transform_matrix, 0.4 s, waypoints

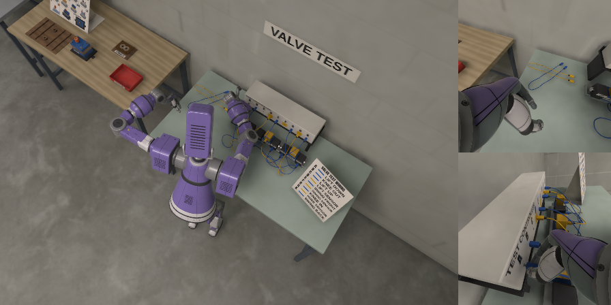R 643 -85 183, 61 3 -79, -30 -91 -28, 1, tips 17 36 123, 16 59 124, 6 45 63, -10 44 56. L 419 308 243, -17 -59 -79, -85 -32 42, 14, tips 15 -26 124, 15 -68 125, 6 -44 74, -10 -40 66. Base. Camera -591 -366 2198, 39 12 -91, 35 -94 2
right matrix: 0.728 -0.304 0.614 0.643 -0.410 -0.911 0.035 -0.085 0.549 -0.277 -0.788 0.183; gripper: 0.001; thumb: 0.017 0.036 0.123; index: 0.016 0.059 0.124; middle: 0.006 0.045 0.063; ring: -0.010 0.044 0.056
left matrix: 0.497 -0.851 -0.168 0.419 -0.742 -0.316 -0.591 0.308 0.450 0.418 -0.789 0.243; gripper: 0.014; thumb: 0.015 -0.026 0.124; index: 0.015 -0.068 0.125; middle: 0.006 -0.044 0.074; ring: -0.010 -0.040 0.066
base: 0.000 0.000 0.000

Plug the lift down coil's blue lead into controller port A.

right matrix: 0.732 -0.305 0.609 0.647 -0.409 -0.912 0.035 -0.085 0.545 -0.275 -0.792 0.183; gripper: 0.000; thumb: 0.019 0.059 0.113; index: 0.020 0.036 0.114
left matrix: 0.497 -0.851 -0.169 0.420 -0.742 -0.316 -0.591 0.307 0.450 0.419 -0.789 0.243; gripper: 0.015; thumb: 0.014 -0.026 0.124; middle: 0.006 -0.043 0.073
